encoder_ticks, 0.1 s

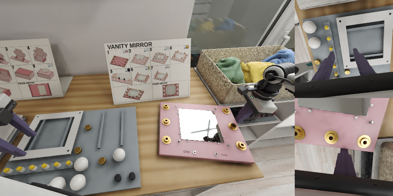R joints 83 41 -94 70 -93 80 -69, 563 -315 21, 0 -2 -100, 99 13 0, 0. L joints 83 115 -84 134 92 -88 -49, 227 446 114, -1 0 -100, 94 35 -1, 56. Torso joints 304. Base. Camera 148 16 514, 67 16 -73, 23 -97 0
2990,2518,974,2840,985,2958,1266,0,2991,3352,1090,3578,3092,1048,1487,56,304,0,0,2048

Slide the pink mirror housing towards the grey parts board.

2984,2513,984,2840,1010,2952,1254,3,2991,3353,1088,3575,3092,1050,1482,56,304,0,0,2048
